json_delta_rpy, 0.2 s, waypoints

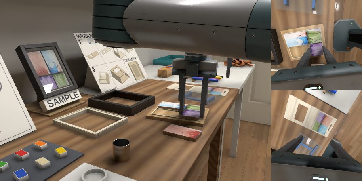R 473 -351 93, 0 0 -100, -96 -29 0, 128. L 452 -31 30, 0 0 -100, -100 -9 0, 53. Base. Camera 243 695 297, 48 -84 -26, -87 -49 -1

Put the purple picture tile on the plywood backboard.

{"right": {"position": {"x": 0.2, "y": 0.1, "z": -0.1}}, "left": {"position": {"x": 0.4, "y": 0.0, "z": 0.2}, "rotation": {"roll": 0.1, "pitch": 0.1, "yaw": 0.0}, "grip": 0.73}, "base": {"forward": 0.2, "left": -0.2, "turn_left": 0.0}}
